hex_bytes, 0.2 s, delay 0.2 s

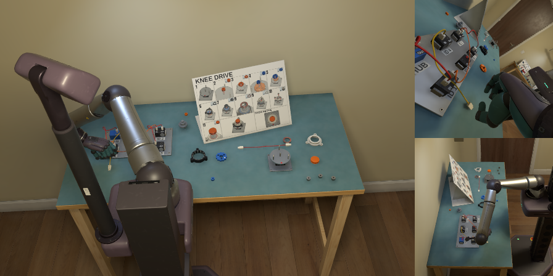R -517 1368 1208, 18 96 -20, 98 -18 1, 12, tips 17 28 106, 17 66 108, 6 44 74, -10 40 66, -21 39 60. Base. Camera 1429, -5 72 69, 100 7 0

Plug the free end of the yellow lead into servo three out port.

8127F18377EF7A7805DE6800800800800800800800800800800800800800800800800800800
